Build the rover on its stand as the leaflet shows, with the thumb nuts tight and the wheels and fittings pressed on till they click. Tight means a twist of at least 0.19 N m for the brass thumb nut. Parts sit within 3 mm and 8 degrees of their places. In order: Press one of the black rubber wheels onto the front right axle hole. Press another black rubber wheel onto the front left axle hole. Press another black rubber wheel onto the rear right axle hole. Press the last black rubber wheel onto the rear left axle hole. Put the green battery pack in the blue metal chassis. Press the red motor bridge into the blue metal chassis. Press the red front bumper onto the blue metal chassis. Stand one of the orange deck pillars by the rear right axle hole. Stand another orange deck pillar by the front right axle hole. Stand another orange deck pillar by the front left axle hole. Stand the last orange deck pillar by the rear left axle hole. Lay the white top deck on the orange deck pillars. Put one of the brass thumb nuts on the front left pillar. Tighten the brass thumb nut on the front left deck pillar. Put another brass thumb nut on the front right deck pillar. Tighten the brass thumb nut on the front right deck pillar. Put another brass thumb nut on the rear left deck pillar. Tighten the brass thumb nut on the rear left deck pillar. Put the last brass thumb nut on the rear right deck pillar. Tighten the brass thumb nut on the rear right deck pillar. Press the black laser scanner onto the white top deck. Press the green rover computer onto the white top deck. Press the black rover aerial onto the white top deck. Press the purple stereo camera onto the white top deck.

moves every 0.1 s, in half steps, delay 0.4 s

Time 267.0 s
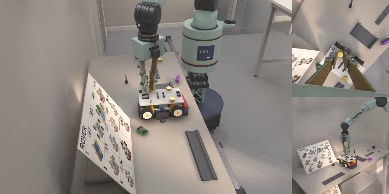C535 R499670513498600499587502550024e545528606

R500500500500512500500
hold
hold
R500500500500500500514
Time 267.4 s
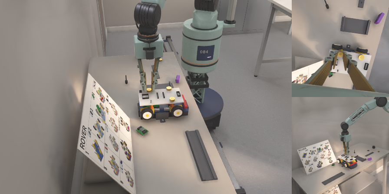C535 R499670513499600500600501507024e545528606

R500500500500500500506
hold
hold
hold
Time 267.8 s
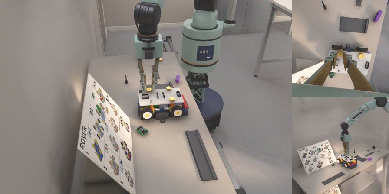C535 R499670513499600500600501504023e545528606

hold
hold
hold
R501478509500496500500
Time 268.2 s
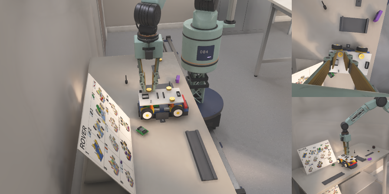C535 R499670513499600500600501504030e545528606

R504460523500486500504
R510468561500466500500
R514496595500446500503
R516514612500436500500
R518516615503434499500
R518522615504434499500
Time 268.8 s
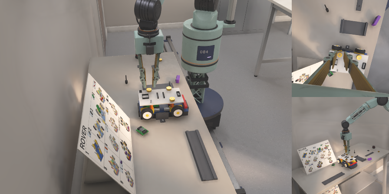C535 R499664517498600499599502512032e546525609

R519524618504434499500
R521522618504434499500
R521522618504434499504
R521522618505434498500
